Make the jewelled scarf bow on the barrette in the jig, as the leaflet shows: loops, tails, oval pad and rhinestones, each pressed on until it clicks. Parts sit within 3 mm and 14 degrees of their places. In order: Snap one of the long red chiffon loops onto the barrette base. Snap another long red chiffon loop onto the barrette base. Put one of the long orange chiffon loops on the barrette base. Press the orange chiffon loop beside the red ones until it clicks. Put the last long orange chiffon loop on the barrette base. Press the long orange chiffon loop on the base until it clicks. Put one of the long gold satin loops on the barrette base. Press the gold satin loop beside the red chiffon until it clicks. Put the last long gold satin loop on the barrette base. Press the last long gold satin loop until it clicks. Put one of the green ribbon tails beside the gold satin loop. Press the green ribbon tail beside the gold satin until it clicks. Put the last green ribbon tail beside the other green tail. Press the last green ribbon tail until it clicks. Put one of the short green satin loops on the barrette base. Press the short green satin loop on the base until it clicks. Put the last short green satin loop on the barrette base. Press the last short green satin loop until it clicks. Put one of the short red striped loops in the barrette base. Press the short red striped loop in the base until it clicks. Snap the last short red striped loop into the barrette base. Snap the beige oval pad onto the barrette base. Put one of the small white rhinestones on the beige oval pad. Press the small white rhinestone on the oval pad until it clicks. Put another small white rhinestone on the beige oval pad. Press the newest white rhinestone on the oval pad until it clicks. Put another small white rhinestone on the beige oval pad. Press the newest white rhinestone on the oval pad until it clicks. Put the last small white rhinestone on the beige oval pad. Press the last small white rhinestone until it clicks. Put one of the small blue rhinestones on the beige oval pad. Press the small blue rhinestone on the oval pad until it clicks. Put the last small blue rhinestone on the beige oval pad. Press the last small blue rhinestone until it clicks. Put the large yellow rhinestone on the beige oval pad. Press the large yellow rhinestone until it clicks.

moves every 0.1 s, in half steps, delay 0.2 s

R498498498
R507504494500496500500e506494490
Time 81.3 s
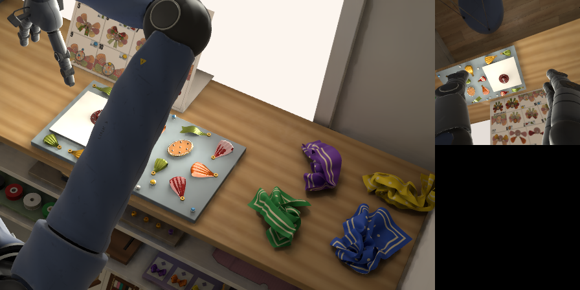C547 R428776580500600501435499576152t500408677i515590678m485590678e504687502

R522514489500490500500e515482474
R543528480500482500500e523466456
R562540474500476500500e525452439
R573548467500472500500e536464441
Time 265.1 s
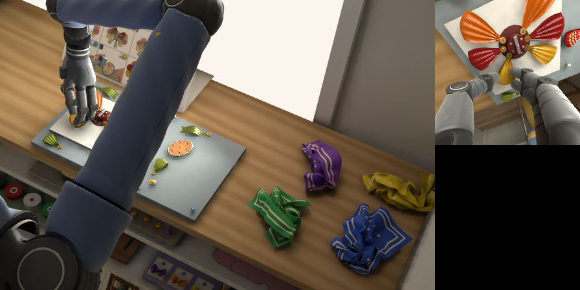C547 R440835592498597477561483422022t500472677i515514679m485518680e510703537

R498502498
hold
hold
hold
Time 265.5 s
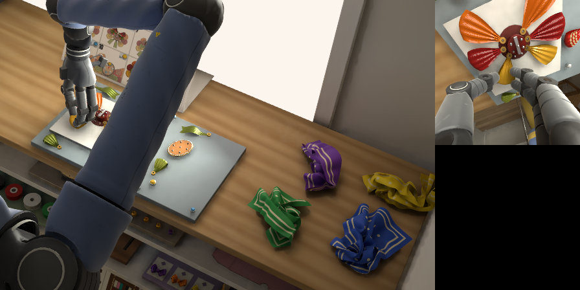C547 R440836592498597477561483422022t500472677i515514679m485518680e510704537

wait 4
Rt500506498i500495498m500493497
Rt500501500i500499500m500499500
Rt500498500i500502500m500502500
Rt500497500i500503500m500503500
Rt500496500i500505500m500504500
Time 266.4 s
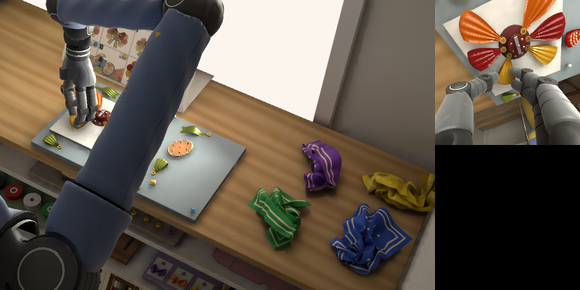C547 R440836592498597477561483422024t500470677i515514679m485519680e510704537

Rt500493500i500512499m500511499
Rt500492500i500517499m500513499
Rt500496500i500514499m500510498
Rt500501500i500508500
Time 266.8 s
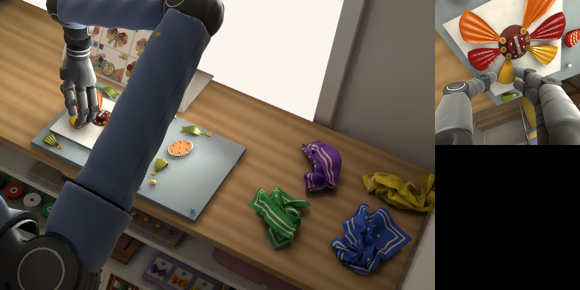C547 R440836592498597477561483422040t500464677i515525679m485528679e511704537

Rt500504500m500501499
hold
hold
hold
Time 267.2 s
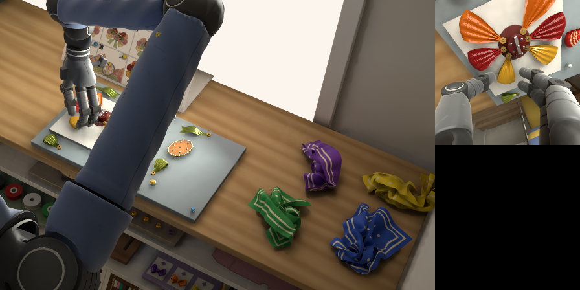C547 R440836592498597477561483422045t500466677i515533678m485533678e511704537

R496496501
hold
R498496498
R498496498
hold
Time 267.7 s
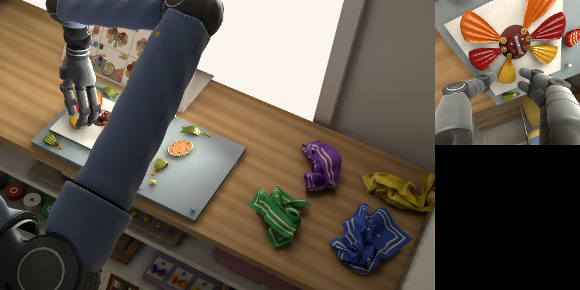C547 R440835592498597477561483422044t500466677i515533678m485533678e510703537

hold
hold
R497498497504500501500e505496495
R497496495509498502500
R495494489515496503500
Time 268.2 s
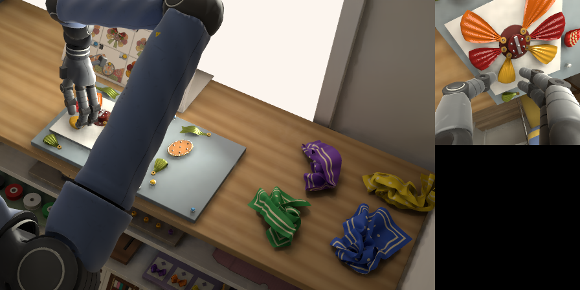C547 R440835593497597477561483422044t500466677i515533678m485533678e511703536

R493496487519494504500
R493498485521494503500
R489498486521496503500
R489500488521496503500
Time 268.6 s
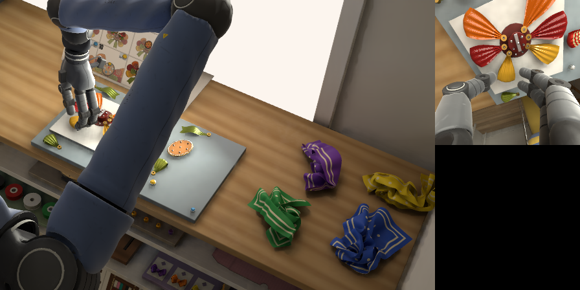C547 R439835591496599488564494423044t500466677i515533679m485533678e517701531

R489502488521494503500
R491502488519494504500
R492502490515496503500
R495502495511498502500
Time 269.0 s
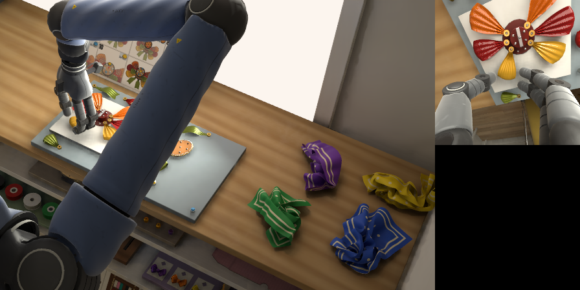C547 R437836589494600504566507426044t500466677i515533679m485533678e524700527

hold
R496500501502504502500
R494498501502508502500
R493498504500512500500
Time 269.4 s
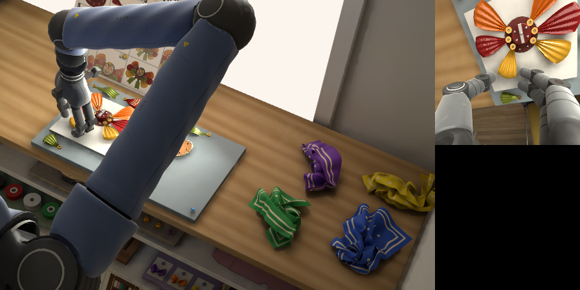C547 R437836588492599510567513427044t500466677i515533679m485533678e526701526

R491498506500518500500
R490500508500520500500
R492498508500520498500
R493498508500520498500
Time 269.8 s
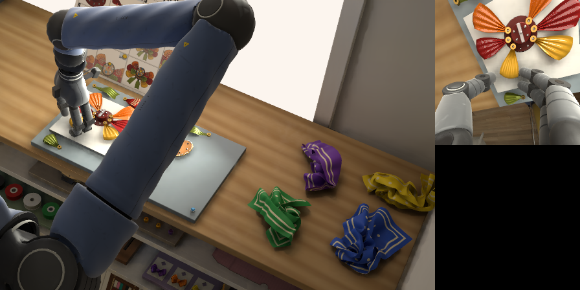C547 R436836589493599511559514420044t500466677i515533679m485533678e524702528

R492498508500520500500
R493498508500520500500e492504508
R494498510502520500500
R494498510502520500500
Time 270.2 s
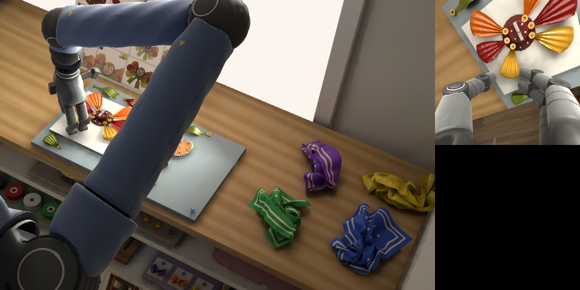C547 R434836591495599512546513412044t500466677i515533679m485533678e522703530

R494498510500520500500
R493498508500518500500
R493498506500514500500
R495498503500510498500
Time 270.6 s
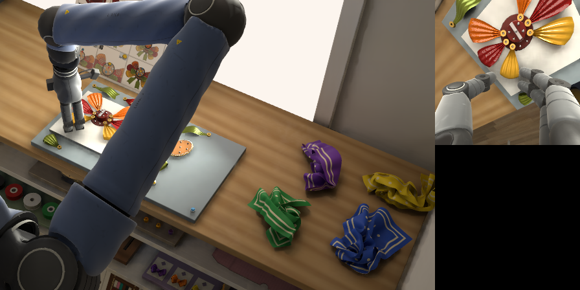C547 R434836594496599513532513406044t500466677i515533679m485533678e520703531

R498498502500506498500
hold
hold
hold
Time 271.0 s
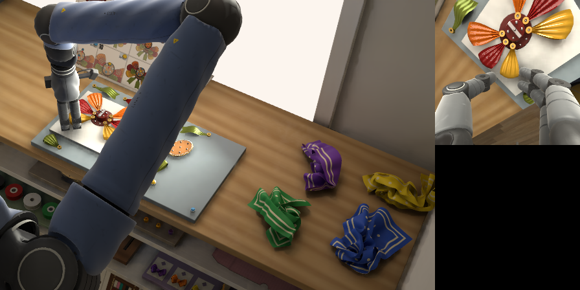C547 R433836594498599513526513404044t500466677i515533679m485533678e519704532

hold
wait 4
R497492497
R499486494
R500478498500500502500
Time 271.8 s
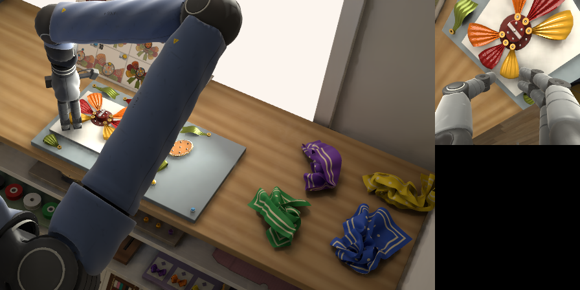C547 R434836594498599513526513404044t500466677i515533679m485533678e519703532

R501472504497498507500
R509478514493494514500e539510481
R517488523490492521500
R520494526489490525500
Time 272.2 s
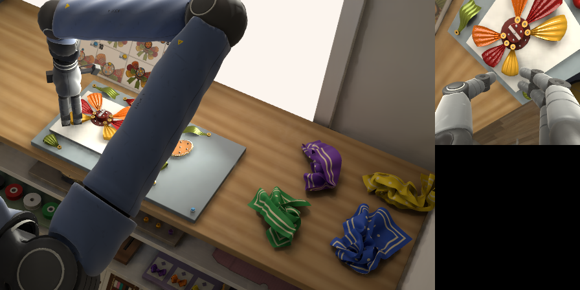C547 R435831595493599511527512405044t500466677i515533679m485533678e524703529

R521494528489490525500
R520496526489490525500
R518498525489492523500
R514506517493494516500
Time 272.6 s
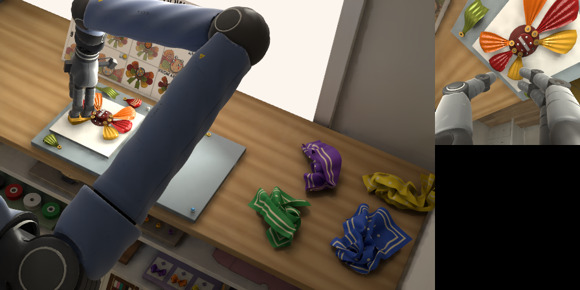C547 R439830601474597501532510406044t500466677i515533679m485533678e536711526

R510512508498498509500
R502512502
R500506500500500500500
hold
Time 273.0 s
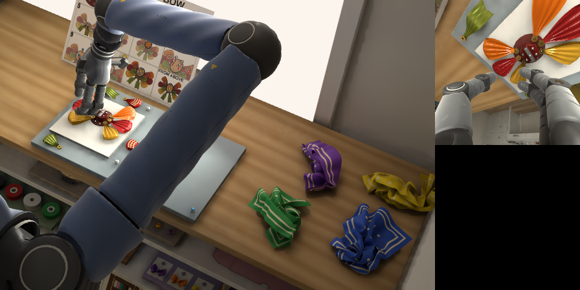C547 R441833603467594497534509406044t500466677i515533679m485533678e540717525

hold
hold
R500500498
R498504498
R498506500
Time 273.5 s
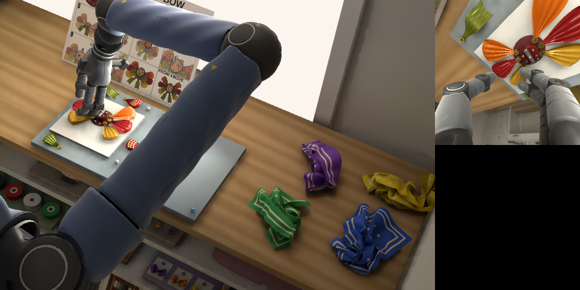C547 R442833603467594497534509406044t500466677i515533679m485533678e540717525

R498504500
R498502498
R498502498
R498502498
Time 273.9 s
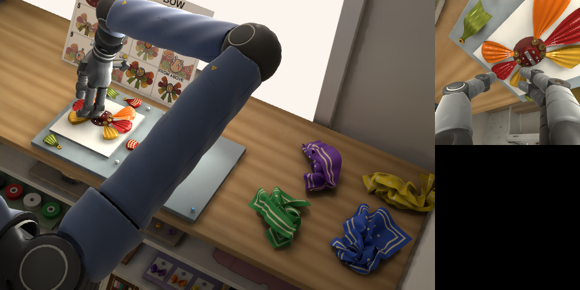C547 R442834603467594497534509406044t500466677i515533678m485533678e540718526

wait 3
R496500499i500500499
hold
hold
Ri500501500
